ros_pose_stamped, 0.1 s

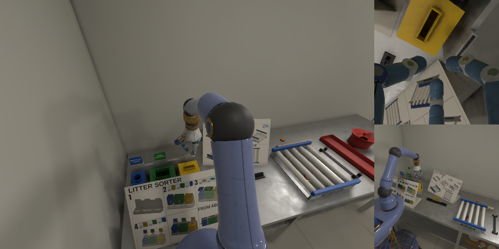R 549 -15 244, 0 -1 -100, 100 3 0, 27, tips 0 -22 146, 18 10 146, -18 10 146. Base. Camera 24 131 828, 77 -18 -61, -23 -97 0
pose: {position: {x: 0.5495, y: -0.0152, z: 0.2442}, orientation: {x: 0.697, y: 0.717, z: -0.002, w: 0.004}}
gripper: {position: 0.0265}
thumb: {thumb_x: 0.0000, thumb_y: -0.0221, thumb_z: 0.1458}
index: {index_x: 0.0181, index_y: 0.0105, index_z: 0.1464}
middle: {middle_x: -0.0179, middle_y: 0.0104, middle_z: 0.1463}
base: {forward: 0.0000, left: 0.0000, turn_left: 0.000}

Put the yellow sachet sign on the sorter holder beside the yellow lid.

pose: {position: {x: 0.5367, y: -0.0651, z: 0.2353}, orientation: {x: 0.700, y: 0.714, z: -0.002, w: 0.004}}
gripper: {position: 0.0300}
thumb: {thumb_x: 0.0000, thumb_y: -0.0234, thumb_z: 0.1462}
index: {index_x: 0.0201, index_y: 0.0117, index_z: 0.1471}
middle: {middle_x: -0.0199, middle_y: 0.0115, middle_z: 0.1470}
